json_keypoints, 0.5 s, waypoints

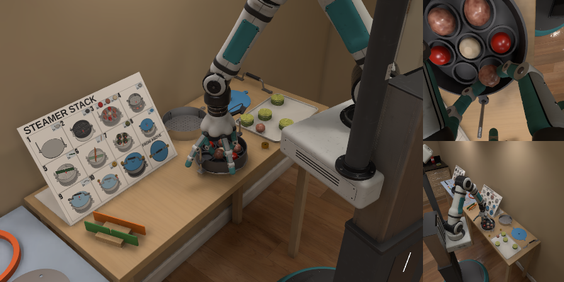R 370 274 950, 0 -1 -100, -65 76 -1, 158, tips 0 -119 127, 20 -7 148, 67 93 131, -67 93 131, -20 -6 147. Base. Camera -522 874 1763, 68 -44 -58, -55 -83 -2
{"arm": {"points": [370.3, 275.3, 1069.6, 428.4, 206.7, 950.2, 312.5, 341.9, 949.0], "thumb": [0.0, -118.5, 126.8], "index": [19.9, -6.9, 147.6], "middle": [67.3, 92.8, 131.0], "ring": [-67.4, 92.7, 131.0], "little": [-20.0, -5.5, 147.0]}, "base": [0.0, 0.0, 0.000]}

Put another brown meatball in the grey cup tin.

{"arm": {"points": [369.5, 278.7, 1057.3, 427.7, 210.7, 937.7, 311.7, 345.8, 936.9], "thumb": [0.0, -118.5, 127.4], "index": [9.9, -6.3, 143.4], "middle": [68.6, 94.3, 129.3], "ring": [-68.9, 94.0, 129.5], "little": [-10.0, -4.4, 142.3]}, "base": [-0.1, 0.1, 0.000]}
